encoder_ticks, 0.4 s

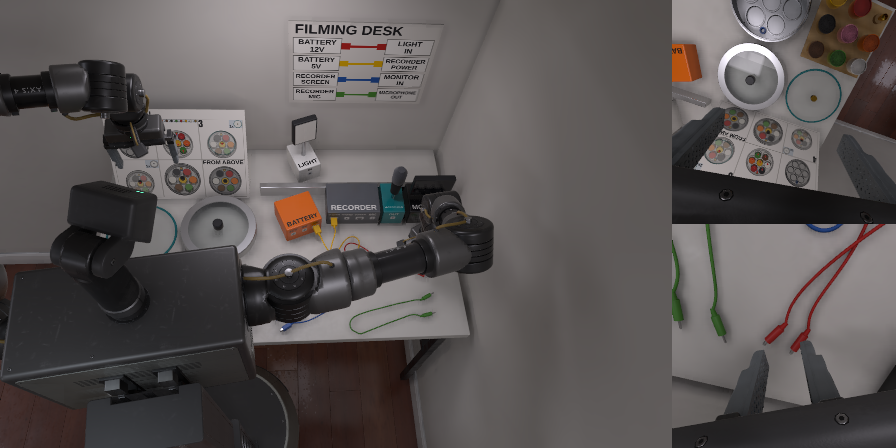R joints 86 86 -127 85 -51 1 159, 288 -686 90, -3 -4 -100, 93 36 -4, 32. L joints 131 2 -106 98 -69 39 -172, 457 10 474, 0 0 -100, 0 100 0, 110. Torso joints 941. Base. Camera -264 -221 1381, 47 -16 -87, -18 -98 8
3029,3026,606,3017,1462,2054,3859,32,3540,2067,838,3162,1265,2488,87,110,941,0,0,2048

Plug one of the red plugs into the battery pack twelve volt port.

2976,3020,590,3028,1550,2069,3938,32,3540,2067,838,3162,1265,2488,87,110,941,0,0,2048
